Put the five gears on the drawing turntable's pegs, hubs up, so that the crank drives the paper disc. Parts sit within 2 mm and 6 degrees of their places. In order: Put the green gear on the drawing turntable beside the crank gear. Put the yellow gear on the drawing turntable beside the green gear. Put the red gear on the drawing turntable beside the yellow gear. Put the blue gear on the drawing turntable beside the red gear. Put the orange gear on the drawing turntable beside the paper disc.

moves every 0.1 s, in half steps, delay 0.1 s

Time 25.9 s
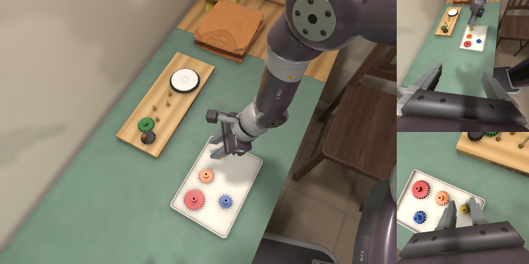C564 R506670316450586496493500600033e539551313 L473616213510568573589527463094e497514171

R503514497
hold
hold
hold
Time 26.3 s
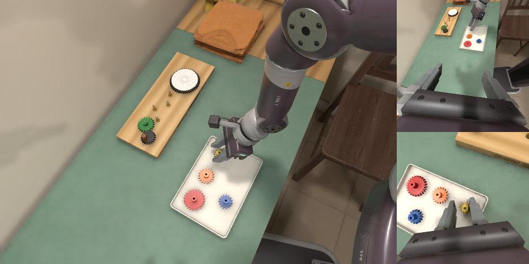C564 R507674315450587496493500600033e539555313 L473616214510568573589527463094e497514171

hold
R501502502500500500491
R502504506500500500467
hold
R502500501
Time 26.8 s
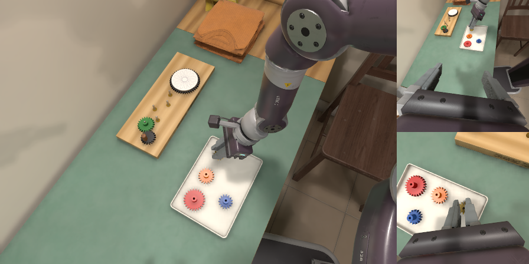C564 R507674315450587496493500600014e539556313 L473616213510568573589527463094e497514171

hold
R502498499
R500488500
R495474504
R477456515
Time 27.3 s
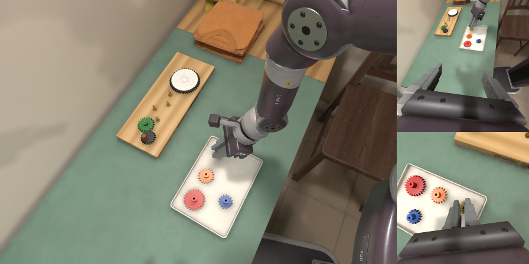C564 R507673316450587496493500600014e539555313 L473616214510568573589527463094e497514171

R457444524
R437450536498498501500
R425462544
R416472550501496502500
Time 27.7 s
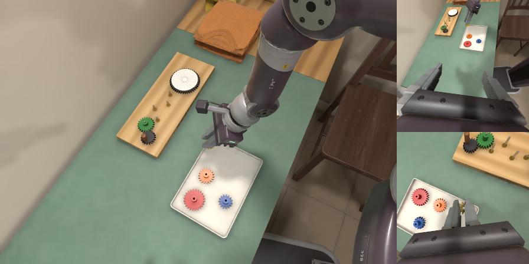C564 R496663322450587496492501600015e534545314 L473616213510568573589527463094e497514171

R414480551
R414488551501498502500
R416494550
R424500546501498502500
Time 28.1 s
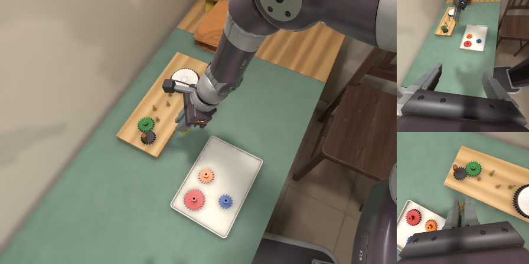C564 R480660332451587494490501600014e528546316 L473616214509568573589527463094e497514171

R432504540
R446508531
R459510524
R473508514
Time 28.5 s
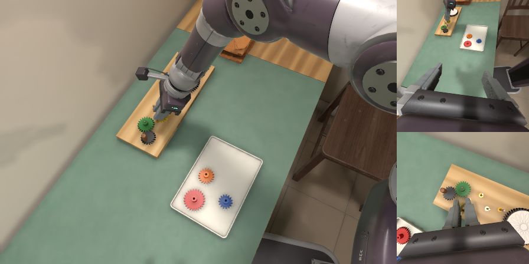C564 R465661342451587494489501599014e522554319 L473616214509568573589527463094e497514171

R485506506
hold
R500500500501500502500
R502498499
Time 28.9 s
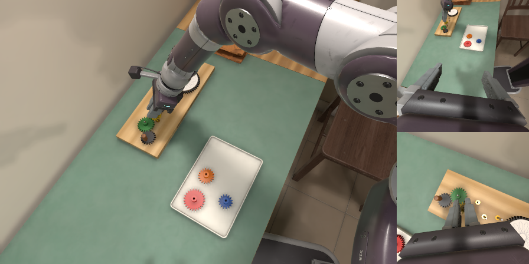C564 R461663344451587494490501599014e521558319 L473616214510568573589527463094e497514171

hold
R503498497500498500500
R503500495500486500500
R503504495501474502500
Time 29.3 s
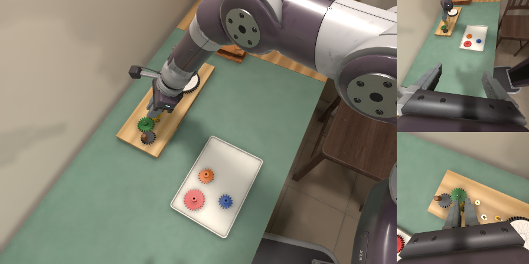C564 R461663344450587494489500599014e521558319 L473616214510568573589527463094e497514171

R505506495500480500500
R504506499
R503508497
R503506497
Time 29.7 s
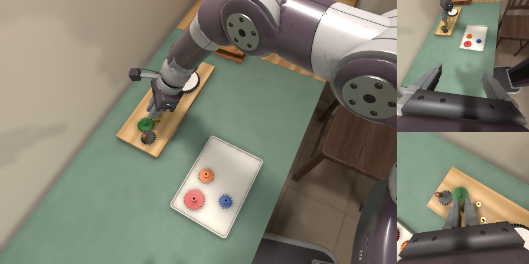C564 R461664344451587488477500597014e522561320 L473616214510568573589527463094e497514171

R503508497
R503510497
R503510497
R503510497
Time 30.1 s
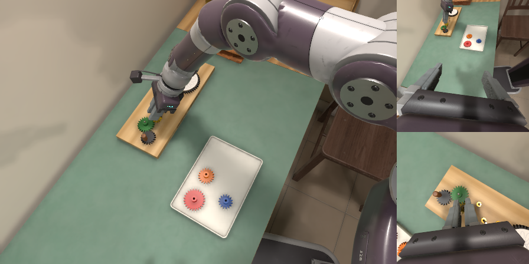C564 R461666344451587488477500597014e522563320 L473616214510568573589527463094e497514171

R503508497
R503506497
R501506498
R501508498
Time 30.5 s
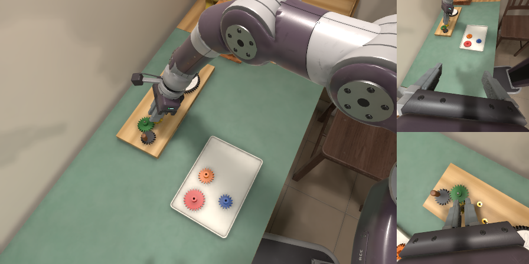C564 R461669344451587488477500597014e522566320 L473616214510568573589527463094e497514171

R503508497
R503510497
hold
R500500500500500500500
